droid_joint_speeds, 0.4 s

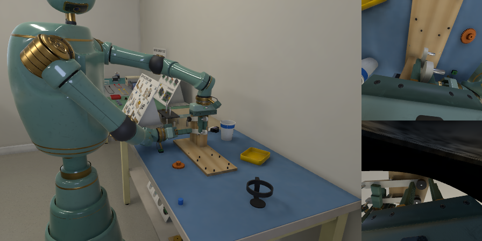R joints 45 -4 -101 64 -34 -77 -69, 494 135 66, 94 34 1, -31 85 -44, 34. L joints 83 5 -94 56 113 -96 10, 550 36 108, -1 0 -100, -94 -34 1, 8. Torso joints 412. Base. Camera 398 -1022 486, 5 95 -30, 100 -5 2

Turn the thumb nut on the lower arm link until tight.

[0.24, -0.06, -0.39, 0.01, 0.42, -0.25, -1.82, 0.69, 0.00, 0.00, 0.00, 0.00, 0.00, 0.00, 0.00, 0.94, 0.000, 0.000, 0.000, 0.000]
